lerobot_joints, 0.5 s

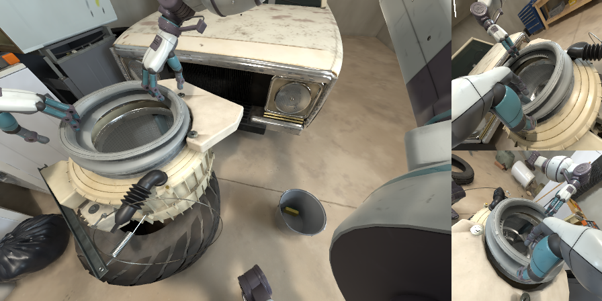R joints -23 142 52 89 -35 56 104, 786 -133 929, 13 -6 -99, -18 98 -8, 62, tips 22 17 154, 30 100 155, 6 99 155. L joints 98 49 -45 95 99 -81 -49, 778 219 903, 13 -7 -99, -8 99 -8, 62, tips 21 -17 153, 30 -99 154, 6 -99 155. Torso joints 278. Head -32 52. Camera 242 -39 1221, 53 -32 -78, -52 -85 0
{"right_j1.pos": -23.1, "right_j2.pos": 142.4, "right_j3.pos": 52.3, "right_j4.pos": 89.5, "right_j5.pos": -34.7, "right_j6.pos": 55.7, "right_j7.pos": 104.0, "right_grip.pos": 52, "right_thumb_x.pos": 21.6, "right_thumb_y.pos": 16.6, "right_thumb_z.pos": 153.7, "right_index_x.pos": 30.1, "right_index_y.pos": 99.6, "right_index_z.pos": 154.9, "right_middle_x.pos": 5.6, "right_middle_y.pos": 99.1, "right_middle_z.pos": 154.8, "left_j1.pos": 98.0, "left_j2.pos": 48.9, "left_j3.pos": -44.6, "left_j4.pos": 94.7, "left_j5.pos": 99.3, "left_j6.pos": -80.8, "left_j7.pos": -49.3, "left_grip.pos": 52, "left_thumb_x.pos": 21.2, "left_thumb_y.pos": -17.1, "left_thumb_z.pos": 153.1, "left_index_x.pos": 29.7, "left_index_y.pos": -99.1, "left_index_z.pos": 154.4, "left_middle_x.pos": 6.0, "left_middle_y.pos": -99.2, "left_middle_z.pos": 154.9, "t1.pos": 278.4, "pan.pos": -31.5, "tilt.pos": 51.6}

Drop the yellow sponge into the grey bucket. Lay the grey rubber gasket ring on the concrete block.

{"right_j1.pos": -23.9, "right_j2.pos": 142.5, "right_j3.pos": 51.9, "right_j4.pos": 89.5, "right_j5.pos": -34.8, "right_j6.pos": 54.8, "right_j7.pos": 103.5, "right_grip.pos": 52, "right_thumb_x.pos": 21.6, "right_thumb_y.pos": 16.8, "right_thumb_z.pos": 153.7, "right_index_x.pos": 30.1, "right_index_y.pos": 98.9, "right_index_z.pos": 154.9, "right_middle_x.pos": 5.6, "right_middle_y.pos": 99.1, "right_middle_z.pos": 154.8, "left_j1.pos": 97.0, "left_j2.pos": 48.6, "left_j3.pos": -44.8, "left_j4.pos": 94.5, "left_j5.pos": 98.9, "left_j6.pos": -80.2, "left_j7.pos": -50.3, "left_grip.pos": 52, "left_thumb_x.pos": 21.6, "left_thumb_y.pos": -17.1, "left_thumb_z.pos": 152.9, "left_index_x.pos": 29.7, "left_index_y.pos": -99.2, "left_index_z.pos": 154.4, "left_middle_x.pos": 6.0, "left_middle_y.pos": -98.4, "left_middle_z.pos": 154.3, "t1.pos": 278.4, "pan.pos": -31.4, "tilt.pos": 51.5}
